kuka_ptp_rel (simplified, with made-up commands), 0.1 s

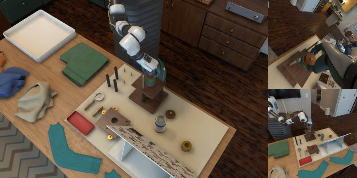R joints 48 19 73 41 -92 -38, 624 -298 239, 1 0 -100, 77 64 1, 42, tips 15 17 124, 24 74 125, 6 73 125, -10 43 56, -22 42 51. Torso joints 417. Base. Camera 1237 -745 1199, -49 27 -83, 53 85 -3

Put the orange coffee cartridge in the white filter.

PTP_REL {A1 -0.05, A2 0.02, A3 -0.06, A4 0.03, A5 0.08, A6 -0.06}
GRIP(27.1)
